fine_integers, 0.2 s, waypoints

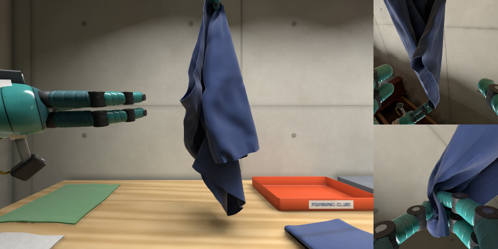R 584 -84 659, 90 36 -26, -44 65 -62, 0, tips 0 -8 146, 12 8 148, -12 6 147. L 439 118 352, 73 -66 18, 64 75 17, 99, tips 0 59 145, 12 -58 147, -12 -58 147. Base. Head 0 0. Camera 199 0 315, 100 0 0, 0 -100 0
58433,-8392,65875,-9471,15739,-2227,0,0,-814,14588,1151,830,14774,-1152,563,14747,43923,11830,35195,6197,12654,-4754,9926,0,5878,14549,1151,-5753,14687,-1152,-5762,14667,0,0,0,-1,11

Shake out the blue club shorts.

58893,-8172,66118,-8857,16122,-2771,0,0,2382,12436,1151,-1832,13314,-1152,-2152,13169,43885,11857,35109,5503,13015,-5145,9927,0,5902,14544,1151,-5790,14681,-1151,-5784,14661,-7,14,1,-1,41
